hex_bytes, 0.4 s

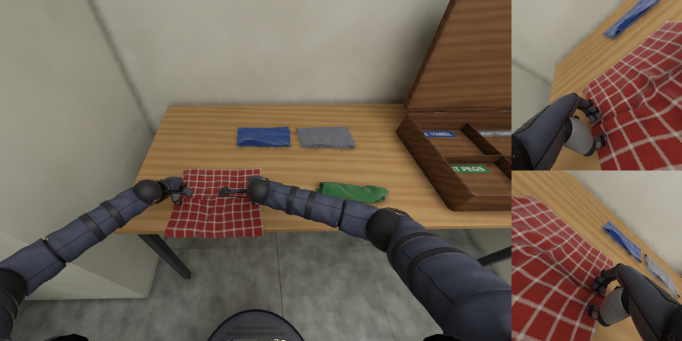R -10 667 430, -1 100 1, -5 -1 100, 26, tips 16 29 123, 24 70 125, 6 69 125, -10 41 62, -22 40 56. L -281 666 426, 0 100 1, 1 1 -100, 26, tips 15 -28 123, 23 -69 125, 6 -70 124, -10 -41 62, -22 -39 56. Base. Head 0 50. Camera 681, 0 77 64, 100 0 0

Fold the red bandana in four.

7FD80273A800800800B4C80080080080080080080080080080180081580B7FE80F7FD80573A800800800B3F8008008008008008007FF81481480280280D80A7FC80F800800800800800
